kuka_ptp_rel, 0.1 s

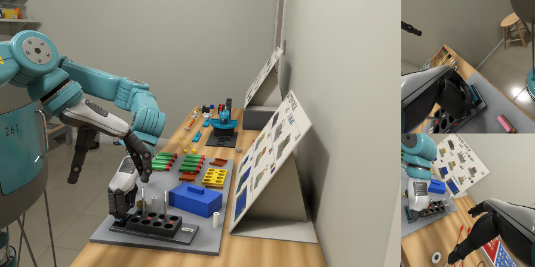R joints 102 76 -80 134 74 -73 46, 437 -265 196, 0 0 -100, 97 25 0, 96, tips 15 -12 123, 21 106 124, 4 106 125. L joints 81 7 -87 82 93 -57 -35, 419 -113 30, 0 0 -100, 24 97 0, 0, tips 17 -39 106, 19 -51 108, 6 -44 69. Torso joints 282. Camera 611 -827 442, -3 96 -28, 100 4 2

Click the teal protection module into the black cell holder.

R: PTP_REL {A1 -0.05, A2 -0.01, A3 -0.03, A4 -0.15, A5 0.01, A6 0.08, A7 -0.12}
L: PTP_REL {A1 -0.53, A2 -0.26, A3 -0.14, A4 -0.69, A5 -0.17, A6 0.23, A7 -0.55}
